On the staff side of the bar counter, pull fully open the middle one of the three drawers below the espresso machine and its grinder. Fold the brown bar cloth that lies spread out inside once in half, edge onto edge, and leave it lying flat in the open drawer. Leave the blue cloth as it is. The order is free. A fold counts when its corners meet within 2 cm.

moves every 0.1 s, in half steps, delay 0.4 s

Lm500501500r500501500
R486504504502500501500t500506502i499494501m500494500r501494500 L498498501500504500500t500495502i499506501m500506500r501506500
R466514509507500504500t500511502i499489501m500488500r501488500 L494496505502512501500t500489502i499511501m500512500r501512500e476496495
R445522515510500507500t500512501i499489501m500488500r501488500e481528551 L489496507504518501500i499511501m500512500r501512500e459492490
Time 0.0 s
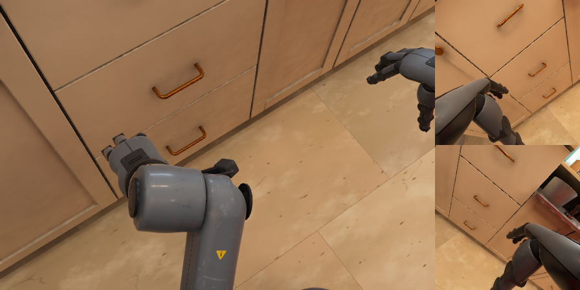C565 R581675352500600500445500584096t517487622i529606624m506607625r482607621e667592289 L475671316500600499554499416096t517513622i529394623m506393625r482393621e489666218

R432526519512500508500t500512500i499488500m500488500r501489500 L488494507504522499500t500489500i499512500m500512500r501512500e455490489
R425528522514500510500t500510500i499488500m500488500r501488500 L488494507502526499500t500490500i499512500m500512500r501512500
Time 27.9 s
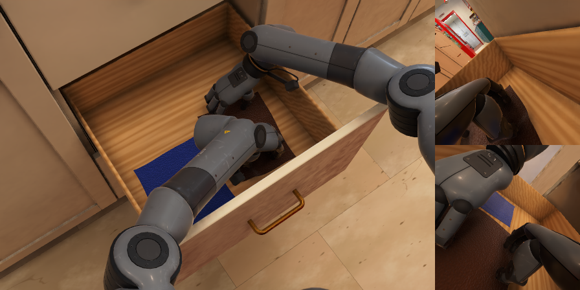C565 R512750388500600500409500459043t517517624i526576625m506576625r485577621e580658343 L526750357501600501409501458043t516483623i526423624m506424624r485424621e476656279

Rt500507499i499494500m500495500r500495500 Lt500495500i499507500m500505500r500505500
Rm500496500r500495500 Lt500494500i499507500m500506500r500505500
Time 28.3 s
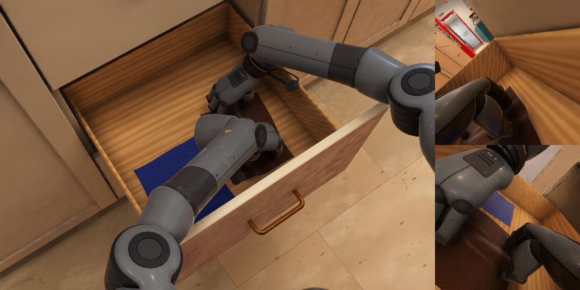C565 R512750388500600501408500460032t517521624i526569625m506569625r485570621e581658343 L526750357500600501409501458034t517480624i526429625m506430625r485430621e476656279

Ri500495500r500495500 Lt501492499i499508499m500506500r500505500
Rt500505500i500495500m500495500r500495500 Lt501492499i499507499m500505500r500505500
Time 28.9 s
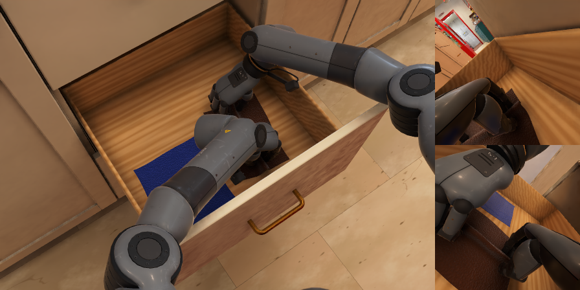C565 R512750388500600500409500460016t517528624i525560625m506560624r486561621e580658343 L526750357500600501409501458017t517473624i525440625m506440624r486439621e476656279

Rt500509499i499494499m500495500r501494500 Lt501490499i500505499m500505500r501506500
Rt500509499i499494499m500495500 L502512499t500490499i500505499m500505500
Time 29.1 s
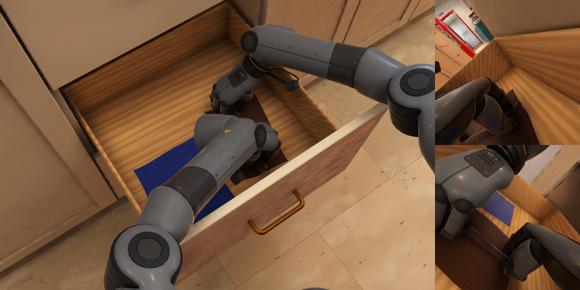C565 R512750388500600501409500460012t517529624i524558625m506557625r486558621e581658343 L526750357500600501409500458011t516471624i524444625m506443625r486442621e476656279

Rm500496500 L502510499t500491499m500504500
Rt501504499i500498499m500499499 Lt500490499
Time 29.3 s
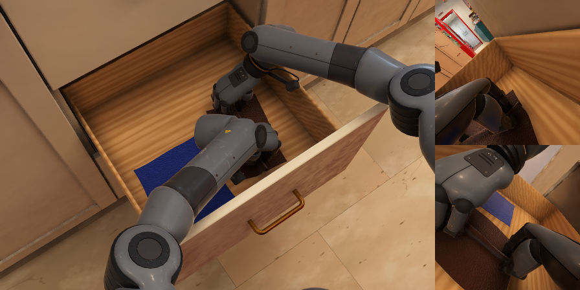C565 R512750388500600501408500460007t517531624i524555625m506554625r487554621e581658343 L526750357500600500409500458008t516471625i524446625m506446625r487446621e476656279

Rt502518494i499490496m500495497 Lt501489498
Rt504530487i499483492m500491495 L502510499t501486496i500504498m500504498
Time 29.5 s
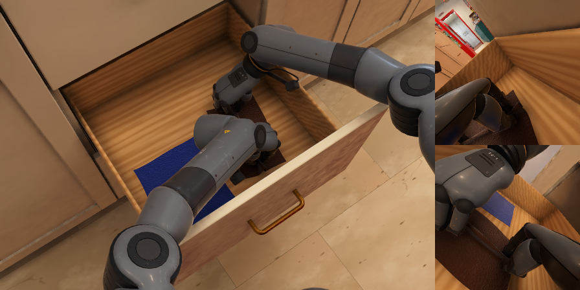C565 R512750388500600501409500460000t516535624i524551625m506551625r487550622e580658343 L525749357500600501410500457003t517469625i524450625m506449625r487450622e476656279

Rt505539481i498479489m500489494 Lt503473490i499512495m500508496
Lt505462483i498519491m500511494
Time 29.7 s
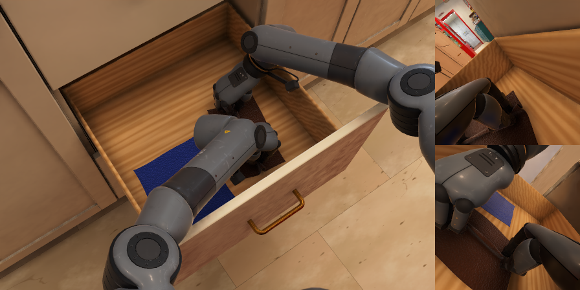C565 R512750388500600501409500460000t516536625i524550625m506549625r487548621e581658343 L526749357500600501410500457000t516467625i524451624m506451625r487452621e475656279

Lt506460480i498521489m500512493
hold
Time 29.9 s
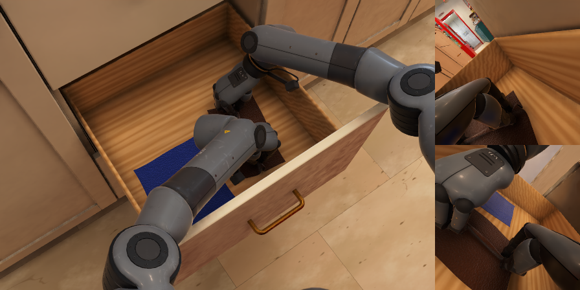C565 R512750388500600501409500460000t516536624i524549624m506549624r487548621e581658343 L526749357500600501410500457000t516466625i524451624m506451626r487452621e475656279

hold
R501510498 L502508499
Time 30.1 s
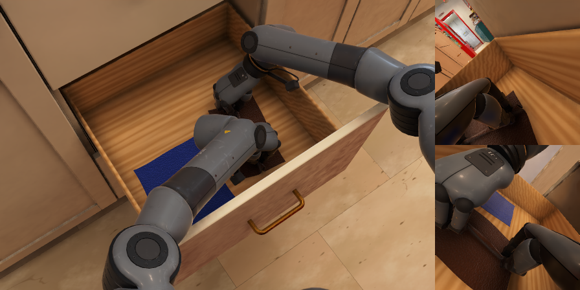C565 R512750388500600501408500460000t516537624i524550625m506548624r487548621e581658343 L526749357500600501409500458000t516465625i524451624m506451625r487452621e475656279

R501506498 L502502499
R501490496 L502486499
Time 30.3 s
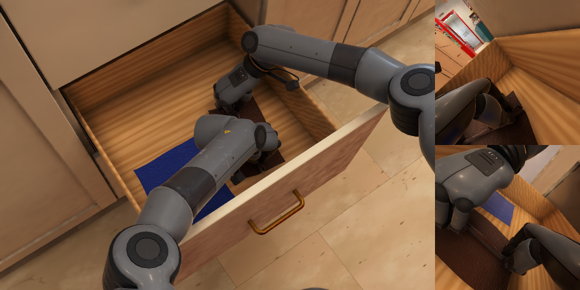C565 R512750388500600501408500460000t516538624i524551625m506548624r487548621e581658343 L526749357500600501409501458000t515464625i524452624m506451625r487452621e475656279

R502470499 L502468501
R511452505 L511452505
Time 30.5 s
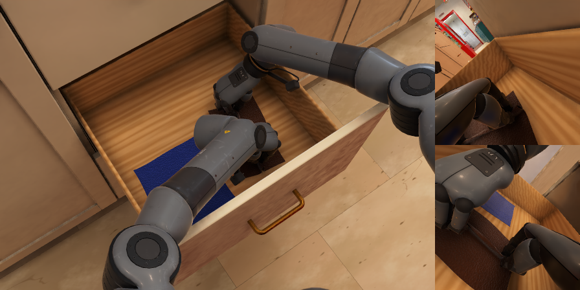C565 R513750388500600501408500460000t516538624i524551625m506548624r487548621e581658343 L526750357500600501409501458000t515464625i524451624m506451625r487452621e475656279

R522446509 L522448509
R531450513 L530450513
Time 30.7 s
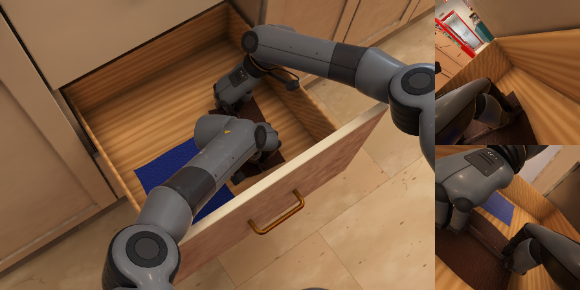C565 R512750388500600500409500459000t516538624i524551625m506549625r487548621e581658343 L526749357501600501409501458000t515464624i524451624m506451625r487452621e475656279

R533454516 L533454514e519472514
R530462513e524472505 L530464513e521476513
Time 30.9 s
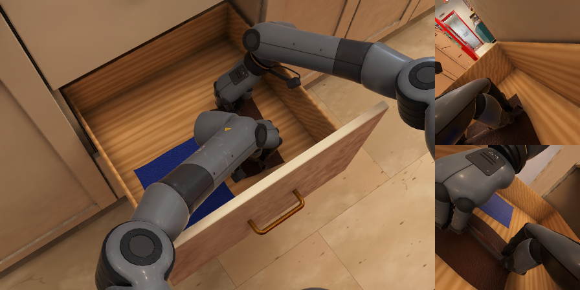C565 R513746388500600500409500459000t516538624i524551625m506549625r487548621e583655344 L526745358501600501409501458000t515464624i524451624m506451625r487452621e474653279

R522472509 L522474509
R513486506 L513486506
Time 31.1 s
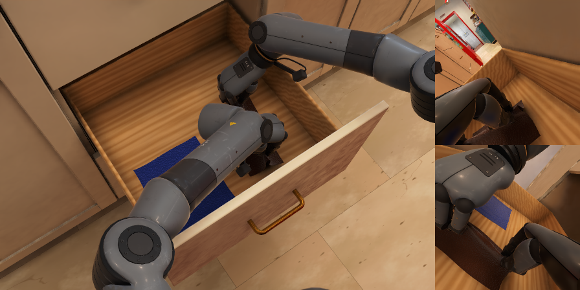C565 R516741389500600501409500459000t516538624i524551625m506549625r487548621e588652345 L529739359501600501409501458000t515463624i524451624m506451625r487452621e474650280

L506494502
hold
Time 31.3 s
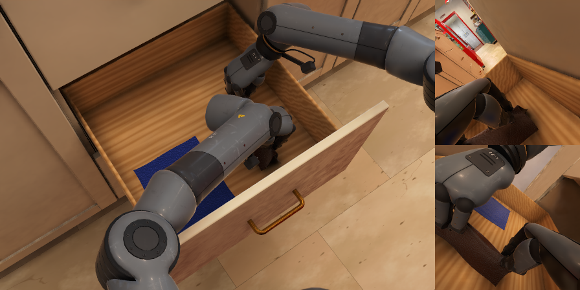C565 R519736391500600500409500460000t516538624i524551625m506549625r487548621e592648346 L533735360501600501409501458000t515463624i524451624m506451625r487452621e475646281

hold
hold
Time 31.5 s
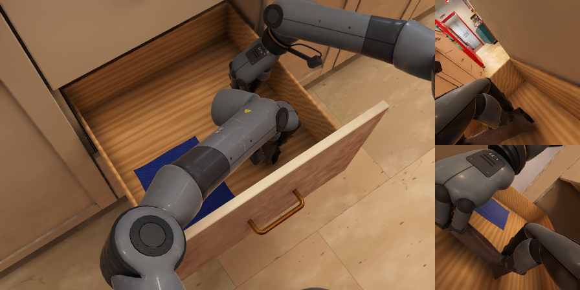C565 R521733392500600500409500460000t516538624i524551625m506549625r487548621e594646346 L535732361501600501409501458000t515463624i524451624m506451625r487452621e477644282

R494508498 L494510498
R488516497 L488518497
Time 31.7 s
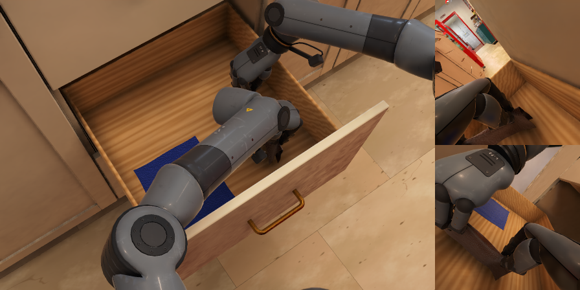C565 R522733392500600500409500460000t516538624i524551625m506549625r487548621e594645346 L535732361501600501409501458000t515463624i524451624m506451625r487452621e478644282

R479522492 L479522492
R472522490 L472522488
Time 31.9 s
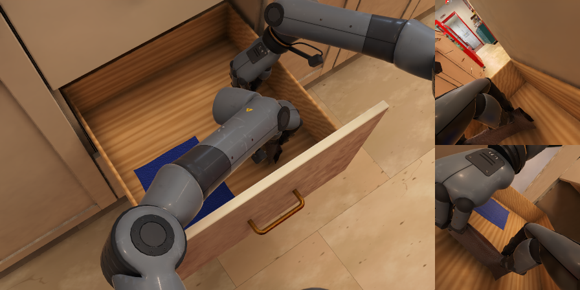C565 R522733392500600500409500459000t516538624i524551625m506549625r487548621e594646346 L535732361501600501409501458000t515463624i524451624m506451625r487452621e477644282

R467522484502500499500 L467524484
R469522487 L465524483
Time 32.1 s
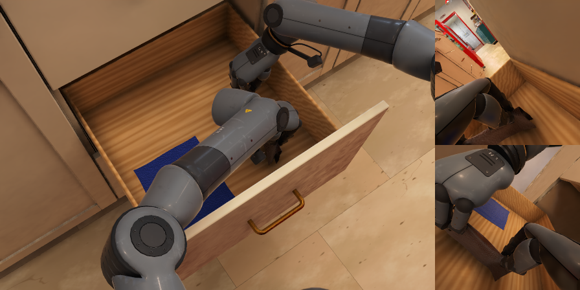C565 R521734392500600500409500459000t516538624i524551625m506549625r487548621e593646346 L534733361501600501409501458000t515463624i524451624m506451625r487452621e477645282

R469524487 L465524483
R467524484 L467524484e482506490
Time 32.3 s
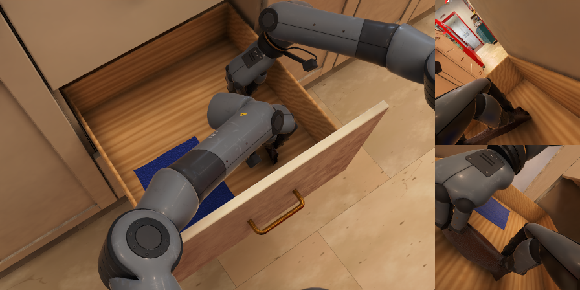C565 R518737391500600500409500459000t516538624i524551625m506549625r487548621e592648346 L532736360501600501409501458000t515463624i524451624m506451625r487452621e476646282

R467524484 L467524484
R467524486 L467524486
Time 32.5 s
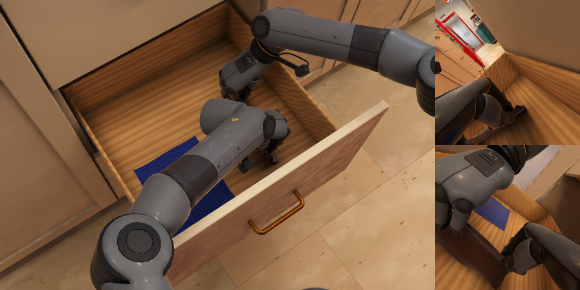C565 R515739389500600501409501459000t516538624i524551625m506549625r487548621e589649345 L528738359501600501409501458000t515463624i524451624m506451625r487452621e474647280

R467524486 L467524486
R469522487 L469522485
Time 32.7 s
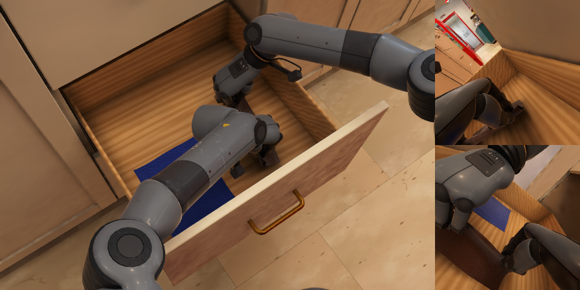C565 R511742388500600501409501459000t516538624i524551625m506549625r487548621e586651345 L525741357501600501409501458000t515463624i524451624m506451625r487452621e471649279

R474518488 L476518489
R482512490e478504496 L482514490
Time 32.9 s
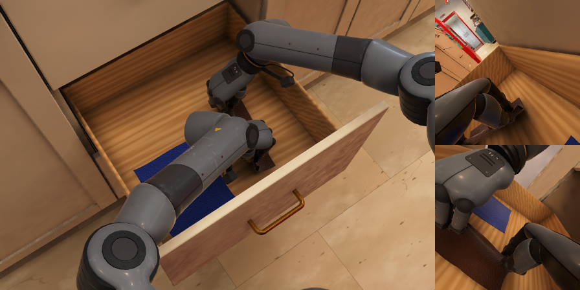C565 R508744386501600501409501459000t516538624i524551625m506549625r487548621e583653344 L521743355501600501409501458000t515463624i524451624m506451625r487452621e469649278

R491506495 L489508495
R496502499
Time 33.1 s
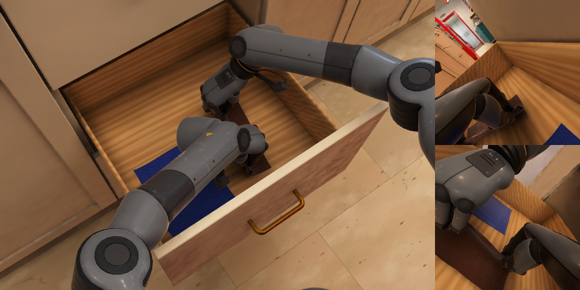C565 R504747385501600501409501459000t516538624i524551625m506549625r487548621e580655343 L518746354501600501409501458000t515463624i524451624m506451625r487452621e467651276

hold
hold
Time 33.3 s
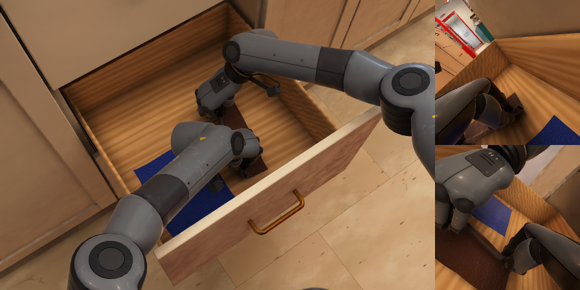C565 R502749383501600501409501459000t516538624i524551625m506549625r487548621e577657342 L515748353501600501409501458000t515463624i524451624m506451625r487452621e465652275

Rt505535482i498478489 Lt507462481i498520490
Rt504525489i499487494m500496497r500505500 Lt505472488i499511495m500505496r500495500
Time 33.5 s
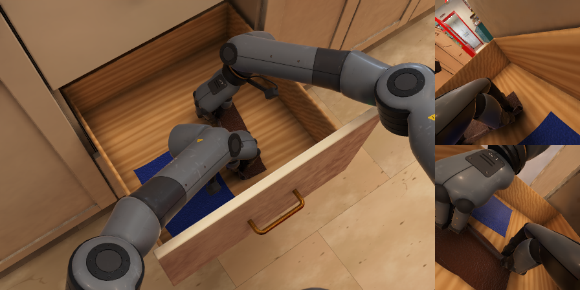C565 R501749383500600501409501459000t516538624i524551625m506549625r487548621e576657342 L514748352501600501409501458000t515463624i524451624m506451625r487452621e464653275

Rt501505497i500504499m500510500r499510500 Lt503494496i501494500m500490500r499490500
Rt500489499i501515500m500514500r498521502 Lt502509499i501484501m500485500r498479502
Rt500486500i502517500m500518501r499516501 Lt502513500i502481500m500487500r499484501
Rt500484501i501515500m500513500r499510499 Lt501516501i502484499m500488499r499490499
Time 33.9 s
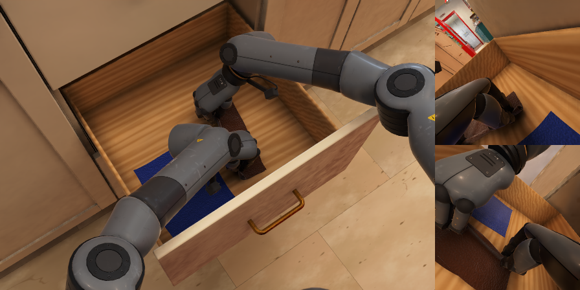C565 R501749383500600501409501459000t516538624i524551625m506549625r487548621e575657342 L514748352501600501409501458000t515463624i524451624m506451625r487452621e464653275

Rt500493501i501506500m500506500 Lt500507500i501493499m500494499
Rt500498500i500501500 Li500499500m500497500
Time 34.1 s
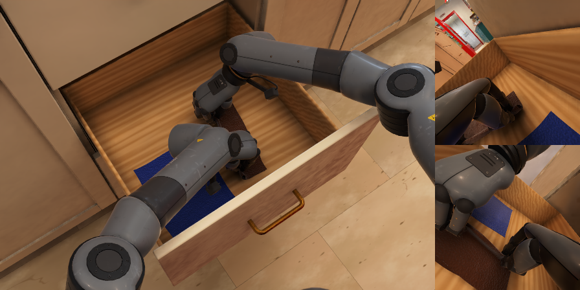C565 R501749383500600501409501459000t517539623i524554625m506553624r487554621e575657342 L514748352501600501409501458000t516461623i524447625m506446625r487446621e464653275

Ri500499500
Rt500501500
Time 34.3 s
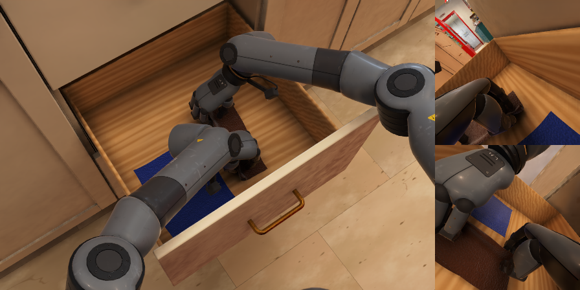C565 R501749383500600501409501459020t517529623i525566625m506565625r486567622e575657342 L514748352501600501409501458019t517471623i525435625m506437625r486433623e464653275

R500498500 L500498500
R500490500 L500488500
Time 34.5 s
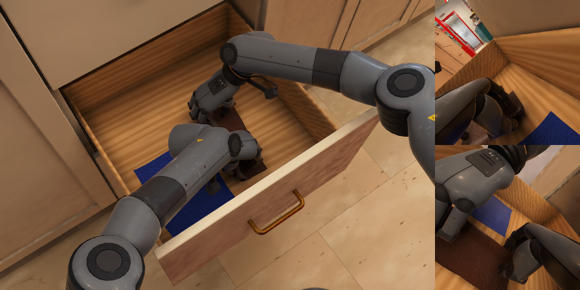C565 R501749383500600501409501459027t517525624i526569625m506568625r486568621e575657342 L514748352501600501409501458027t517475623i526431624m506432624r486432621e464653275

R500478500 L498476499
R502468501 L494464498
R502468499 L489464495e486464498
R509480505 L475476486e476474489
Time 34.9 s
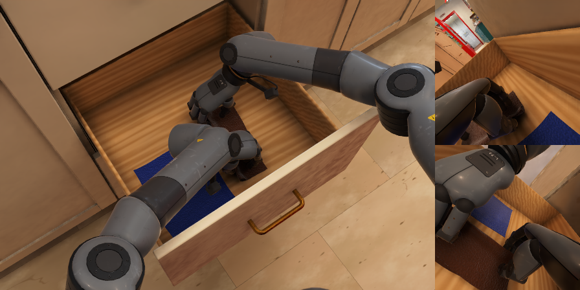C565 R501749383500600501409501459027t517525624i525568625m506568625r486568621e575657342 L514748352501600501409501458027t517475623i525432625m506432625r486432621e464653275

R515498506 L464494481e470494481
R513518506 L469518487e483512487
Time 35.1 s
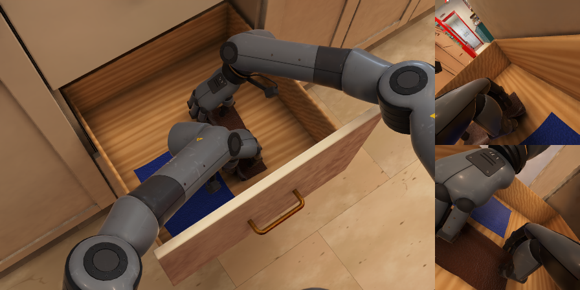C565 R501747383500600501409501460026t517525624i525568625m506568625r486568621e577655343 L514746352501600501409501458027t517475623i525432625m506432625r486432621e463651274

R504530501 L483534493
R500532500 L497538497
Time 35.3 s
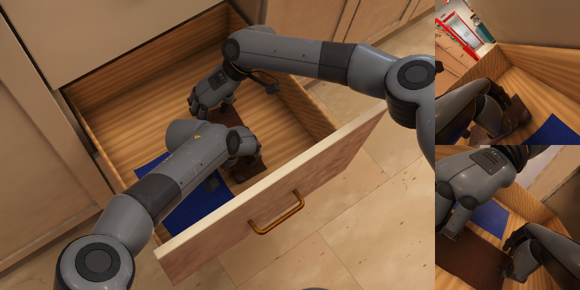C565 R501744383500600501409501459026t517526624i525568625m506568625r486568621e579653344 L513742352501600501409501458027t517475623i525432625m506432625r486432621e462647274

R500526500 L500528500
L500516500
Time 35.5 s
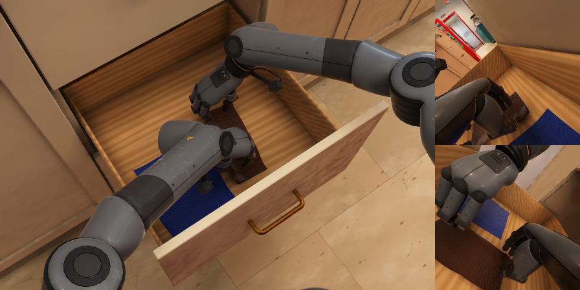C565 R503743384500600501409501460026t517526624i525568625m506568625r486568621e580652344 L509741350501600501409501458027t517475623i525432625m506432625r486432621e458646272

R500500500 L500502500
R500480500 L500476500
